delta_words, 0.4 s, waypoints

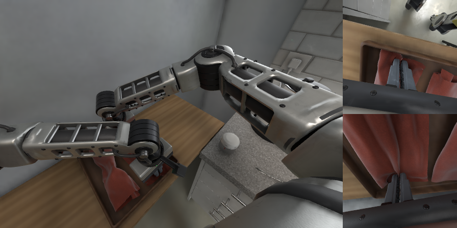R -200 428 314, -14 96 24, -70 8 -71, 4. L -46 430 164, 5 100 5, -69 7 -72, 5. Base. Head -22 45. Camera 449, 0 71 71, 100 0 0

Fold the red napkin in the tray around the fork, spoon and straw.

R left 2 down 4 near 2 tipaway 0 open 2 L left 3 down 4 near 1 tipaway 0 close 5 B500500500 E500500
